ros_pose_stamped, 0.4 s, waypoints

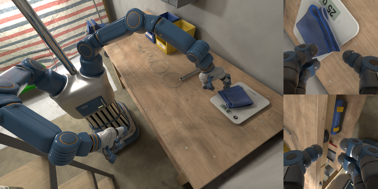R 581 116 104, -8 64 -76, 9 -76 -65, 25, tips 0 -25 116, 15 23 117, -15 23 118. L 586 632 87, 44 37 -82, -55 -61 -57, 37, tips 0 31 116, 15 -29 117, -15 -29 117. Camera 825 170 642, -58 18 -80, 47 87 -14
right_pose: {position: {x: 0.5810, y: 0.1162, z: 0.1044}, orientation: {x: -0.937, y: -0.056, z: 0.021, w: 0.345}}
right_gripper: {position: 0.0253}
right_thumb: {thumb_x: 0.0000, thumb_y: -0.0245, thumb_z: 0.1159}
right_index: {index_x: 0.0152, index_y: 0.0235, index_z: 0.1172}
right_middle: {middle_x: -0.0153, middle_y: 0.0234, middle_z: 0.1177}
left_pose: {position: {x: 0.5862, y: 0.6320, z: 0.0875}, orientation: {x: -0.886, y: 0.354, z: -0.141, w: 0.266}}
left_gripper: {position: 0.0374}
left_thumb: {thumb_x: 0.0000, thumb_y: 0.0306, thumb_z: 0.1159}
left_index: {index_x: 0.0152, index_y: -0.0292, index_z: 0.1174}
left_middle: {middle_x: -0.0153, middle_y: -0.0295, middle_z: 0.1172}

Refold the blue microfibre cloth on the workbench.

right_gripper: {position: 0.0258}
right_thumb: {thumb_x: 0.0000, thumb_y: -0.0249, thumb_z: 0.1159}
right_index: {index_x: 0.0150, index_y: 0.0241, index_z: 0.1179}
right_middle: {middle_x: -0.0153, middle_y: 0.0233, middle_z: 0.1177}
left_pose: {position: {x: 0.5885, y: 0.6448, z: 0.1033}, orientation: {x: -0.927, y: 0.198, z: -0.193, w: 0.256}}
left_gripper: {position: 0.0369}
left_thumb: {thumb_x: 0.0000, thumb_y: 0.0302, thumb_z: 0.1156}
left_index: {index_x: 0.0152, index_y: -0.0291, index_z: 0.1175}
left_middle: {middle_x: -0.0154, middle_y: -0.0295, middle_z: 0.1173}
